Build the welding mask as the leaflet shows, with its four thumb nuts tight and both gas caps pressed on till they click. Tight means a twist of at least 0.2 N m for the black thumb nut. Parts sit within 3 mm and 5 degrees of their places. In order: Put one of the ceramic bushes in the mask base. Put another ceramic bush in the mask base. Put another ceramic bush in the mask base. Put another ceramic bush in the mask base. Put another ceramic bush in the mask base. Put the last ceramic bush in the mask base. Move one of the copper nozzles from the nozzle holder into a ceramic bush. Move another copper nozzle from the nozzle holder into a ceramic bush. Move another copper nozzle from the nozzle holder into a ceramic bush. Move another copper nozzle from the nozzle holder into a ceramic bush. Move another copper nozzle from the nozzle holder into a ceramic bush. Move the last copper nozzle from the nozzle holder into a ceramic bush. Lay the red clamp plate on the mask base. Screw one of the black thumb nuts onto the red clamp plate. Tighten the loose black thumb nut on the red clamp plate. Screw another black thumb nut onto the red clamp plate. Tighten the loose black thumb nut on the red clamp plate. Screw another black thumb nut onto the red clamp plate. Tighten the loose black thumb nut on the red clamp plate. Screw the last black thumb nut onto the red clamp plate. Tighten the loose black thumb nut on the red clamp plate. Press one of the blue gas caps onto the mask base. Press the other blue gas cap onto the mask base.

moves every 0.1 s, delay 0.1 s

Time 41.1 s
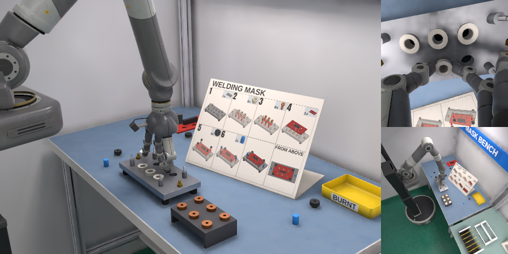C521 R472657581500600501462499592026t500473675i530603673m500522677r470594677e445496558

R500500500t500506498i500503498m500490497
R500499500t500499500i500501500m500499500
Rt500498500m500501500
R500499500t500497500m500503500
R500497500t500497500m500503500
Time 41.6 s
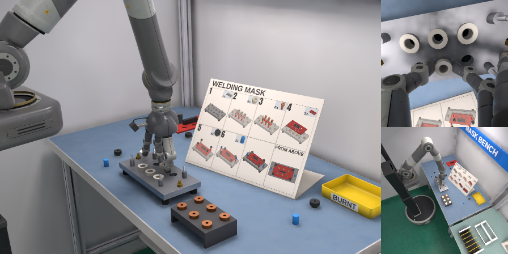C521 R472657581500600501462499592029t500471675i530603674m500523678r470594677e445496558

R500494500t500492500i500506496m500510500r500509496
R500492500t500493500i500513491m500510500r500517491
R500492500i500516488r500518489
Ri500514489r500514490
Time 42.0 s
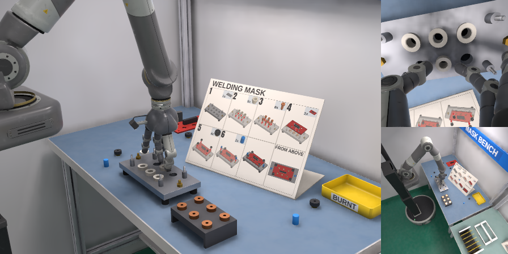C521 R472655581500600501462499592043t500465675i530608670m500531678r470602673e444494557

R500499499i500510492r500513491
Ri500506495r500512491
hold
R500498501500502500500i500501499r500504496
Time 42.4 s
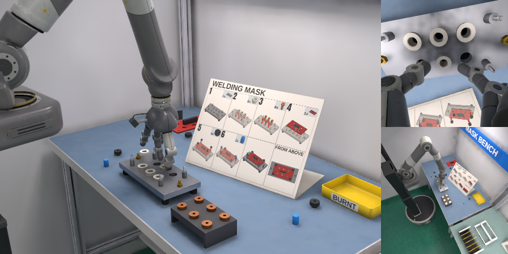C521 R472654580500600501462499592048t500463675i530624658m500535678r470620661e443493556

R498487505500510500500i500502498
R496477510499520500500r500501499
R491478522499529500500i500503497r500503497
R486485534500534501500r500503497e475491529
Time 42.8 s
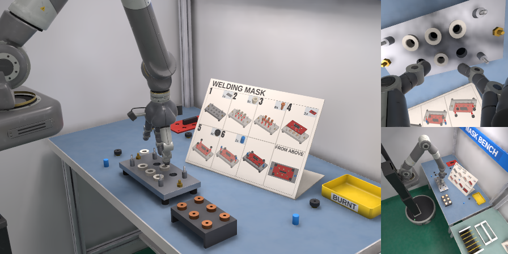C521 R472648582500600501477499597049t500463675i530622659m500535678r470620661e438490557

R485492539500535501500r500505496e477497534
R485497540499535500500r500503497e480501534
R484500540499536500500i500504496e481504534
R484501540500536500500r500504496
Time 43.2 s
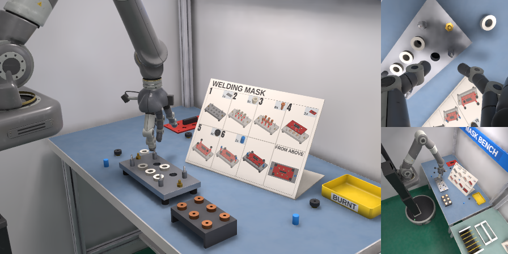C521 R464644598500600500530500595049t500463675i530622659m500535678r470621660e428488570

R484504540500535500500r500503497
R485507539500535500500r500503497
R486515536500535500500r500503497
R487523531500534499500r500503497
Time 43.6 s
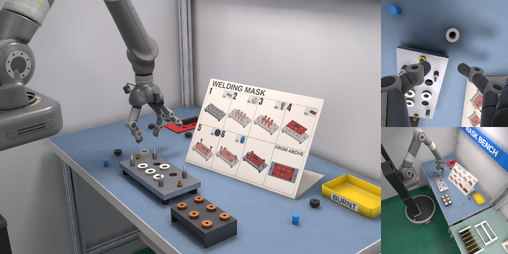C521 R457646616500600500576500565049t500463675i530622659m500535678r470619662e418491585

R492528520500530499500r500503497
R496527509501523500500r500503497
R500516502501512500500r500503497
R501504500
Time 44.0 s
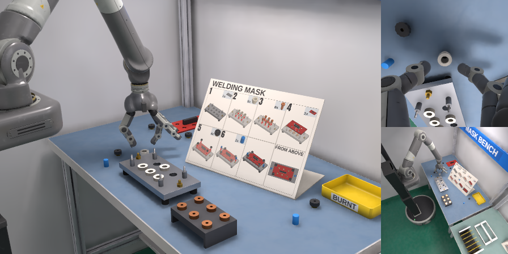C521 R452657625500600499597501524049t500463675i530622659m500535678r470617664e415501598

Rr500505496
R499500499500500500500
hold
R501502500t500503500i500502498m500496500r500506494
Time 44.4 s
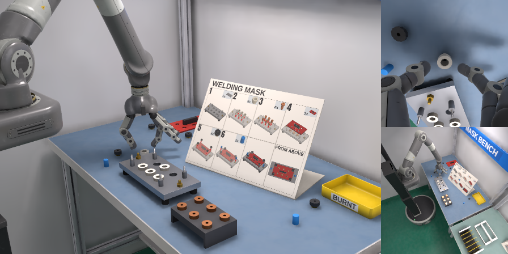C521 R452658625500600500598500521049t500463675i530622659m500535678r470619662e416502598

R501509500t500504500m500495500
R501516499501500499500m500495500
R501516499t500504500i500503497m500495500
R500511500500500500500t500504500m500495500
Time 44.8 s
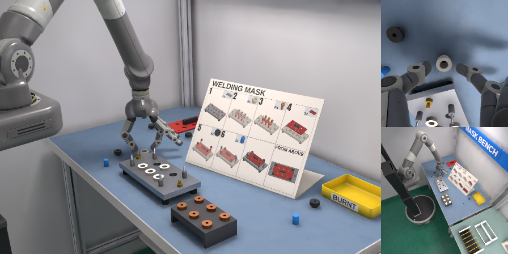C521 R453662625500600500598500521042t500466675i530621660m500531678r470620661e418504600

R499505500t500504500m500495500
Rt500504500m500495500
Rt500504500m500495500
Rt500504500m500495500
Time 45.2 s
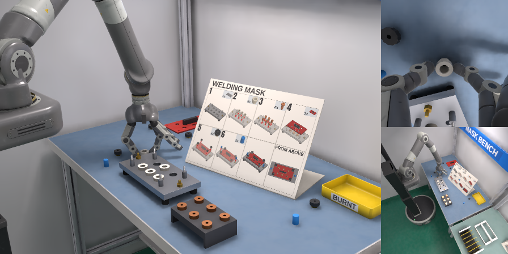C521 R453665625500600500598500521032t500470675i530621661m500525678r470619662e419506601

Rt500504501m500499500
Rt500503499i500503497m500493497r500504496
R500498500t500508497i500499500m500485494r500501499
R501486500500502500500t500512496i500496504m500479492r500497503
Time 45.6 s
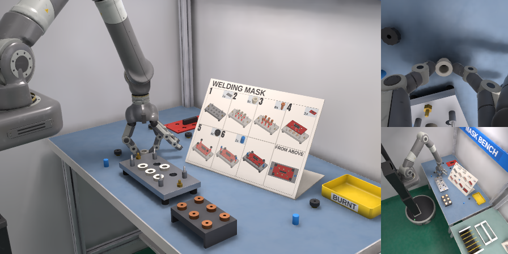C521 R453665625500600500598500521028t500472676i530620661m500523678r470619662e419506601

R501471500500504500500t500512496i500494505r500494504
R500458499500506500500t500513496i500494504r500494504
R500452495500508500500i500494504r500494504
R504453486499509500500i500495504r500492505
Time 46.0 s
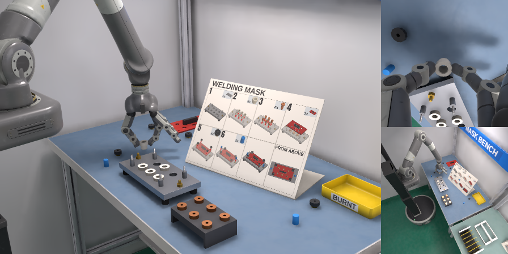C521 R453654625500600500599500515025t500473675i530614666m500521677r470612667e413498596

R509459474499509500500i500493504r500492505
R513472462499508500500r500492505
R515485453499508500500r500493504
R516499451500509500500i500495503
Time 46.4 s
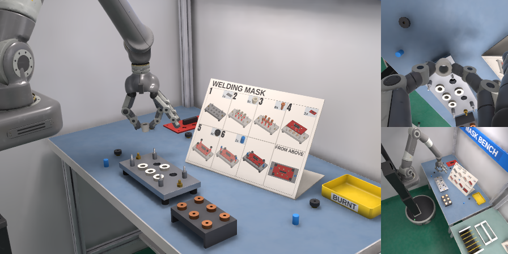C521 R457636614501600500600499502025t500473675i530605672m500521677r470604672e407486585

R516510453500509500500i500494503
R513524460499509500500
R510535470499509499500i500497501r500498501
R506536483499507499500i500497501
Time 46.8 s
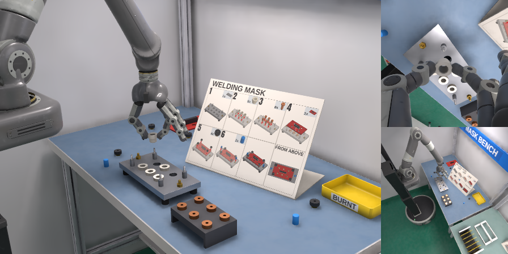C521 R464640594501600500599499488025t500473675i530599675m500521677r470600675e416486579

R502529493500505500500
R500516498i500497501
R500505500500500499500
hold
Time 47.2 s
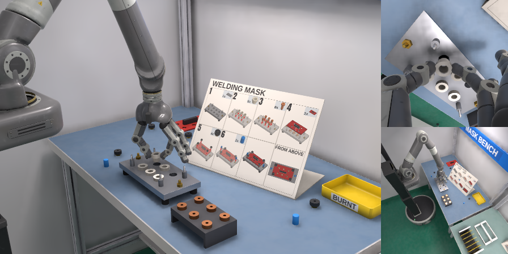C521 R466653590501600500598499480025t500473675i530596676m500521677r470598675e426494582

R499499500
R500500500
R501503500501500502500
R502506500501500503500
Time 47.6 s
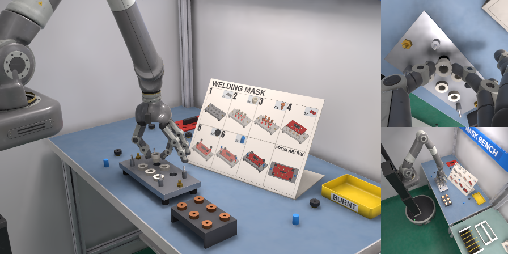C521 R466653590502600499598498481025t500473675i530595676m500521677r470598675e426493582

R501507499
R499507500
R499506500
R500505500
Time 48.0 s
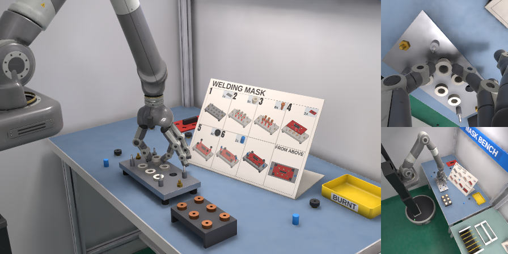C521 R466656590499600500598501481025t500473675i530595676m500521677r470598675e429496582

R501503500
hold
R500501500
hold
Rt500510497m500486495r500499500
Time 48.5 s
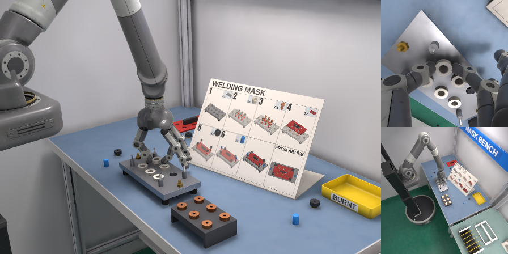C521 R466658590499600500598501481025t500473675i530595676m500521677r470598675e431497582

R500500500t500503499m500495499
Rt500499500m500501500r500501500
R500499500t500498500m500502500r500501500
Rt500497500m500503500
R500497500t500496500m500504500
